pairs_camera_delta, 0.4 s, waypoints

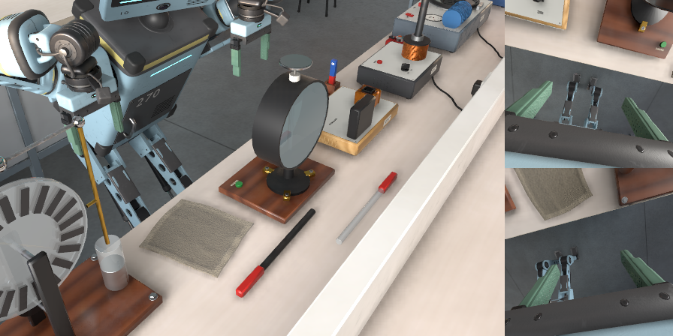R -322 -65 1053, 3 80 60, -61 49 -62, 96. L -3 -275 1309, -1 79 61, -59 49 -64, 110. Camera 820, 1 -79 -61

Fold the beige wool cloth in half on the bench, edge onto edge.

R: position x=+9 y=+67 z=+45 rotation rx=-1.9 ry=+12.6 rz=-5.5 grip=-9 | L: position x=+0 y=+0 z=+0
